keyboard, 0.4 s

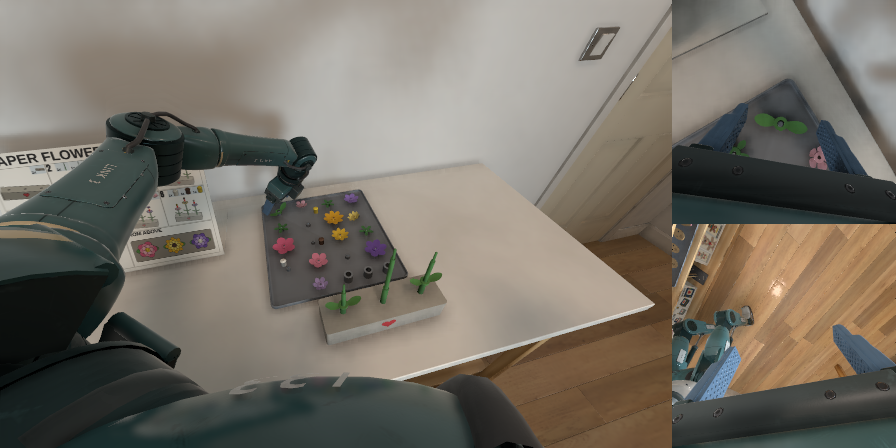R 575 208 -139, 0 100 0, 90 0 -44, 110. L -172 482 592, -44 87 24, 48 0 88, 82. Base. Head 26 44. Camera 1357, 0 70 72, 100 0 0

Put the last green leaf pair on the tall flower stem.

L> f18 w1 e1
